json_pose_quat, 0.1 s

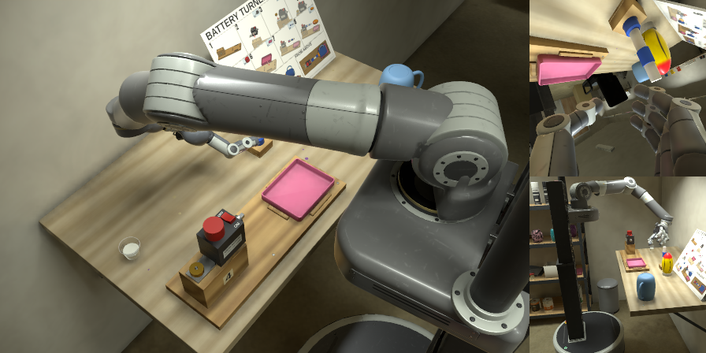R 524 -161 173, -62 -67 -40, 52 -74 43, 49, tips 0 -38 176, 30 35 178, 0 35 178, -30 35 178. Base. Camera 2 567 1056, 36 -53 -77, -85 -52 -3
{"arm": {"position": [0.524, -0.161, 0.173], "rotation": [0.333, 0.825, 0.142, -0.434], "gripper": 0.049, "thumb": [0.000, -0.038, 0.176], "index": [0.030, 0.035, 0.178], "middle": [0.000, 0.035, 0.178], "ring": [-0.030, 0.035, 0.178]}, "base": [0.000, 0.000, 0.000]}

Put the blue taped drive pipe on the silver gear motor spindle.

{"arm": {"position": [0.536, -0.162, 0.165], "rotation": [0.343, 0.797, 0.212, -0.450]}}
